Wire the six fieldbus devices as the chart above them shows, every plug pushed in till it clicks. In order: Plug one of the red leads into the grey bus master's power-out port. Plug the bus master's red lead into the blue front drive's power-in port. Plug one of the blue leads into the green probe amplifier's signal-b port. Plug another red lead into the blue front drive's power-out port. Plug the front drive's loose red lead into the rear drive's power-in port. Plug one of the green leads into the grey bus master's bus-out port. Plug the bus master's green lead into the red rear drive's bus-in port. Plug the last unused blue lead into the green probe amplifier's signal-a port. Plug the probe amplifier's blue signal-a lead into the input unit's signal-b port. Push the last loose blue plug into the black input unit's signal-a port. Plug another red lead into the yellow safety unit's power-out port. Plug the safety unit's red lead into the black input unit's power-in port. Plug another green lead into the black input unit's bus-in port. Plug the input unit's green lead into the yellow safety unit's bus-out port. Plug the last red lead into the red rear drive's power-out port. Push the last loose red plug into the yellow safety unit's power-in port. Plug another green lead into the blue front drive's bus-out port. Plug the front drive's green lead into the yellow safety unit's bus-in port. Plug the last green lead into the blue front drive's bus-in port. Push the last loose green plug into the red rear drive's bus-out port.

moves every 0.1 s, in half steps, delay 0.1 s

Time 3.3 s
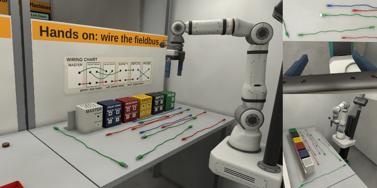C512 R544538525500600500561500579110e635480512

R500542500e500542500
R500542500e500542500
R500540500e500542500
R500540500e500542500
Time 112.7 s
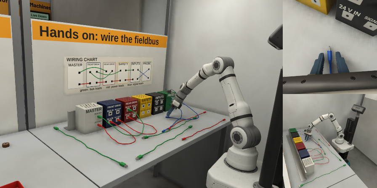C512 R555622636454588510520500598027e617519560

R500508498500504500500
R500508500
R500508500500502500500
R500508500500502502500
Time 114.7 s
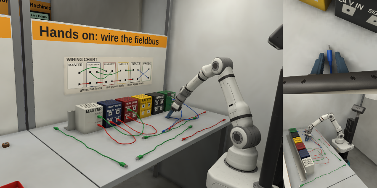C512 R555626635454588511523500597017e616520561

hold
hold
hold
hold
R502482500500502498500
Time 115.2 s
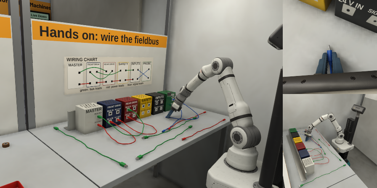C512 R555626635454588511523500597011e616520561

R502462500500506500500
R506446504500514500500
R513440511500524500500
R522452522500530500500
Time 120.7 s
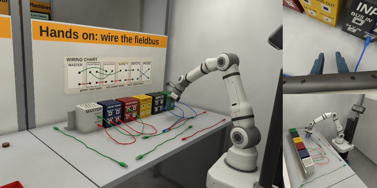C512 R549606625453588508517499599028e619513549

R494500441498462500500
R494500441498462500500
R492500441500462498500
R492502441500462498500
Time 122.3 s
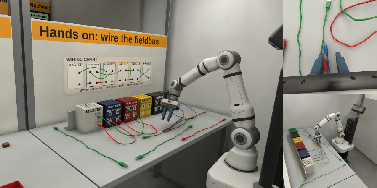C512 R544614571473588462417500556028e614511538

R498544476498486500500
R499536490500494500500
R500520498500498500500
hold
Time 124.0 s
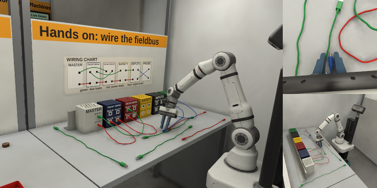C512 R541622563476588460415500552020e610512538

R495502490500502500500
R495502492
R495502492500502500500
R497502490
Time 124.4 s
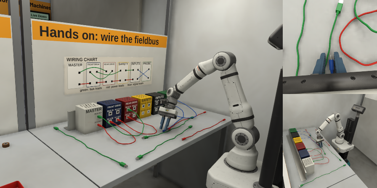C512 R540622561475588460415500553020e610512538

R497504492
R496506494500502500500
R496508494
R498508494
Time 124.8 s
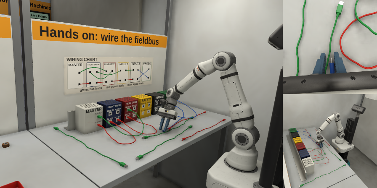C512 R539623560475588461416500554020e609512537

R500510498
R500510500
R500508500
R500506498
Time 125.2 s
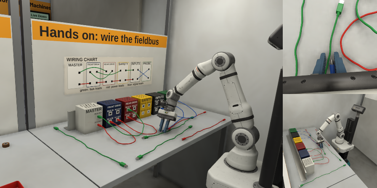C512 R539625559475588461416500554020e608512538

R500506500
R500508500
R500500500
hold
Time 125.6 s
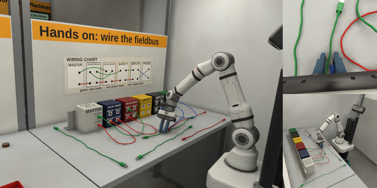C512 R539626559475588460416500554020e608513538

hold
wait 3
R500498500
R500498502
R505498510
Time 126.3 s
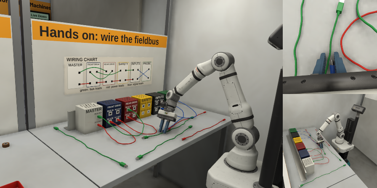C512 R539626559475588461416500554020e608513538

R512500521
R514500527
R514500527
R514500525
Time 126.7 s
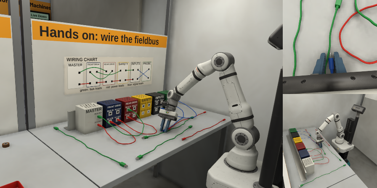C512 R542626564475588461416500554020e609513540

R512500523500502500480
R507500515
hold
hold
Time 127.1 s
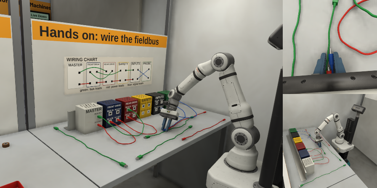C512 R543626568474588461416500555012e609513542

hold
hold
hold
hold
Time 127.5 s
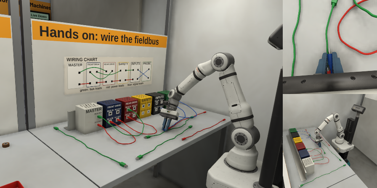C512 R543626567474588461416500555011e609513542

hold
R500500500500498500517
hold
hold
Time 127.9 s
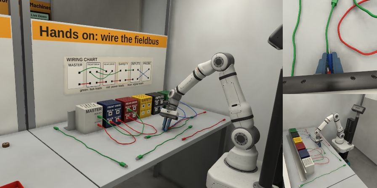C512 R543626568475588460416500554017e609513542

hold
hold
R500486500
R500468500
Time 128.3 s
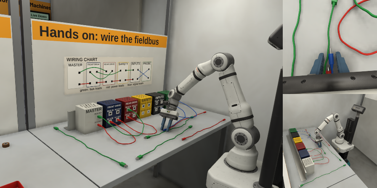C512 R543625568475588460416500554028e610513541

R502470498
R502486500
R500498500
hold
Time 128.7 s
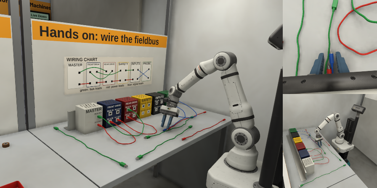C512 R543621567475588461416500554028e611512540

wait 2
R500500500500500500479
R496500498
R492500495
R490500493
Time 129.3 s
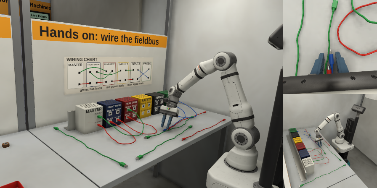C512 R543621567475588461416500554017e611512540

R492500493
R492500493
R490500493
R490500493
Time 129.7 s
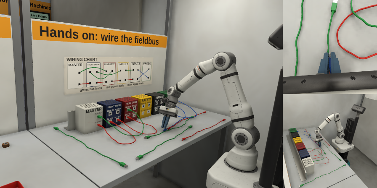C512 R541621565475588461416500554004e610512539

R492500493
R492500493
R492500493
R492500493
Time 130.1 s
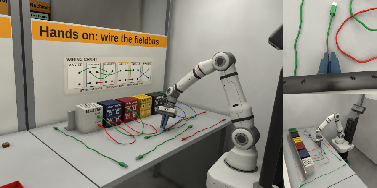C512 R539621564475588461416500554004e609512539

R490500493
R490502493
R492502493
R494502496
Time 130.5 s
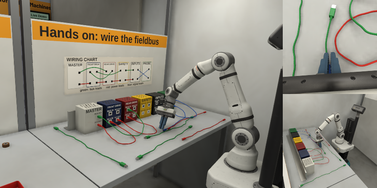C512 R537621563475588461416500554004e608513539

R494504496
R494508496
R496510496
R498508498
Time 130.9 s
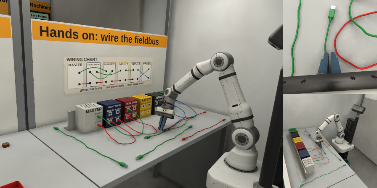C512 R536623562475588460416500554004e607513539

R498508500
R500510500
R500510500
R500508500
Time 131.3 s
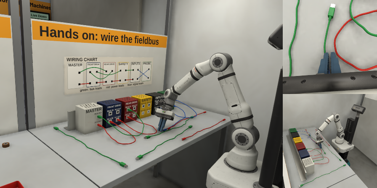C512 R536625562475588461416500554004e606514540

R500500500
hold
hold
hold
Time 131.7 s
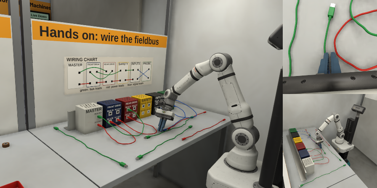C512 R536625562475588460416500554004e606514540

hold
hold
R508498495500500500520
R517498491
R518498501
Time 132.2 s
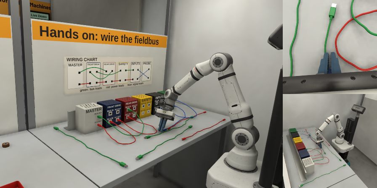C512 R538625561475588460416500554008e607513539

R515498515
R514500523
R514500523
R514500521
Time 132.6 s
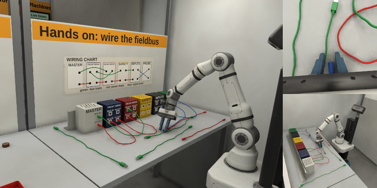C512 R541625565475588460416500554024e609513540

R514500521
R514500521
R514502521500500500475
R509502513
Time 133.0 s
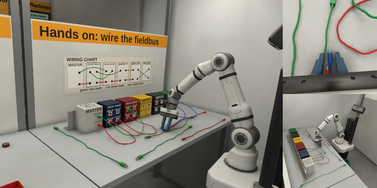C512 R544625569475588460416500554024e609513542

R504500504
hold
hold
hold
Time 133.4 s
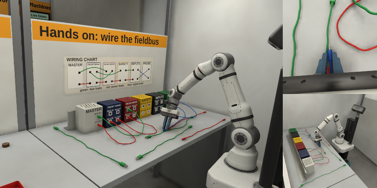C512 R544625570475588460416500554011e610513543

hold
hold
R500500500500500500517
hold
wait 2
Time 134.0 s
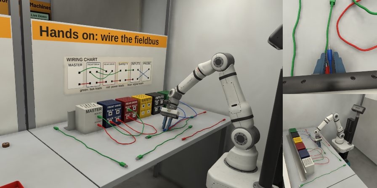C512 R544625570475588460416500554027e610513543

hold
hold
R500490500
R500472500
R500468500
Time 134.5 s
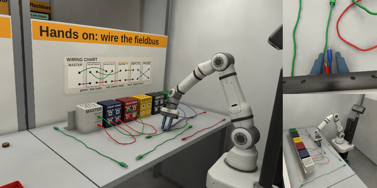C512 R544623570475588460416501554028e611513542

R500482498
R500496500
hold
hold
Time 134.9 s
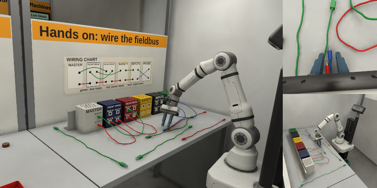C512 R544620570475588460416500554028e612512541

R500502500500502500492
R498506500
R498508500
R498510500
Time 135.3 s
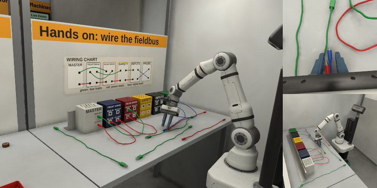C512 R544621570474588461417500555020e611512541

R500510500
R500510500
R500508502
R500508502
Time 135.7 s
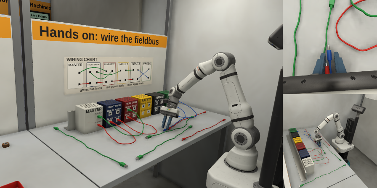C512 R544623570474588460417501555020e610513542

R500508500
R500510500
R500510500
R500508500
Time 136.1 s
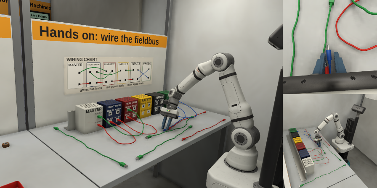C512 R544625570474588461416500555020e609514543

R500506498
R500500500
hold
hold
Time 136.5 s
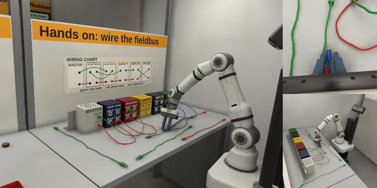C512 R544625570474588461416500555020e609514543

hold
hold
hold
R500500498500500500480
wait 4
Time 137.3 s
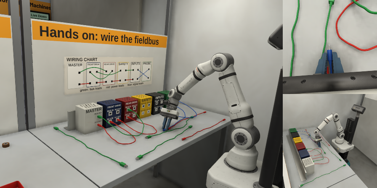C512 R544625570474588461416500555011e609514543

hold
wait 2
R502478502
R504454504
R507434517502510500500
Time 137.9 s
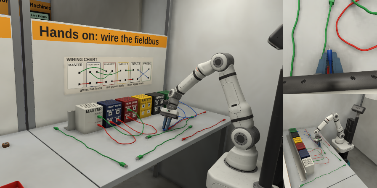C512 R544622570474588461417501555011e611512541

R512428531500522500500
R519434548500532502500
R524448560500536502500
R525464564500538500500
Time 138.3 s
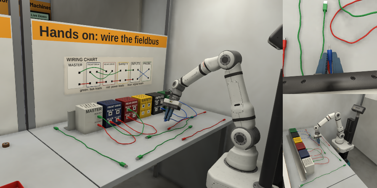C512 R547608578467588466428499569011e619509537

R525476564500538498500
R525484562500538500500
R523488562500538500500
R523490562500538500500
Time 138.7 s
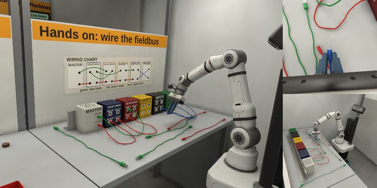C512 R553603592459588477451500587011e623509538

R524492560502538500500
R524492558502538500500
R522492556500538500500
R520492558500538500500
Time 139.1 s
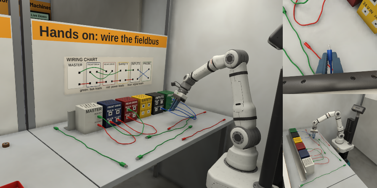C512 R558601605454588490478500598011e625508539

R520492558500538500500
R520494558502538500500
R520496560502538498500
R517496561500538498500
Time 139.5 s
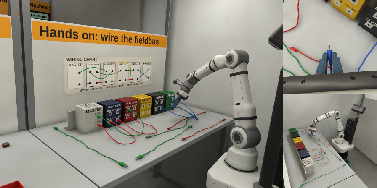C512 R562600618453588503507500600011e626509541

R515496563500538500500
R513498565500538500500
R511498567500538500500
R503502570502538500500
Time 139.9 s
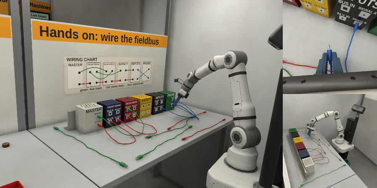C512 R565599633456588516535500594011e625511546

R493508572502538500500
R475516566500536500500
R459522561500532500500
R456518551502526500500
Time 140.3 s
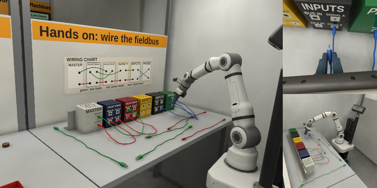C512 R562602648463589527560500580011e620516555

R459512539502518500500
R468504530
R476502522
R487500511
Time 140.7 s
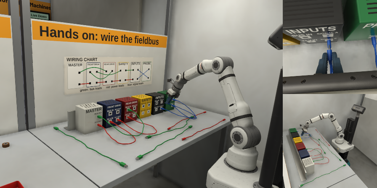C512 R553604656466588532568500573011e614520561

hold
hold
hold
R500500502
R496500506
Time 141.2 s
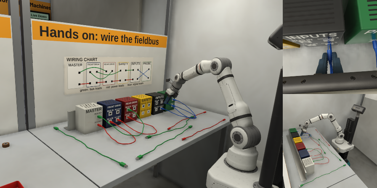C512 R552604657466588532568500573011e614521561

R489500509
R485500511
R485500513
R485500515
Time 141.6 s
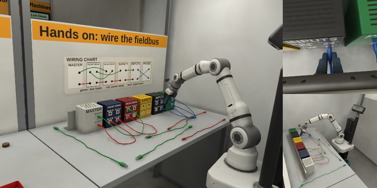C512 R550604659466588532568500573011e612523563

R485500515
R485500515
hold
R489502511
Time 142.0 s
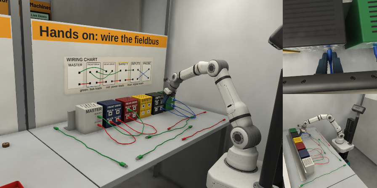C512 R548604661467589531568500574011e611524565

R491502507
R491500509
R489500511
hold
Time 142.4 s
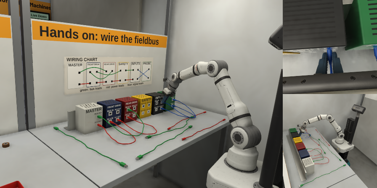C512 R548604661467589531568500573011e610525566

R487502513
hold
R485502515
hold
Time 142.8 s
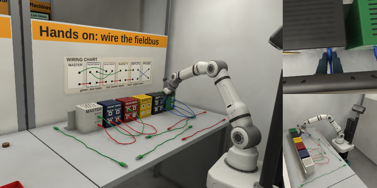C512 R548604661467589530568500573011e610525566

hold
R498502502502500502500
R500502502504502504517
hold
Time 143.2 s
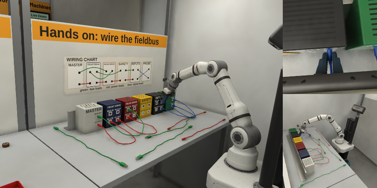C512 R548604661467589531568500573011e611524565

R500500502504500502500
hold
hold
hold
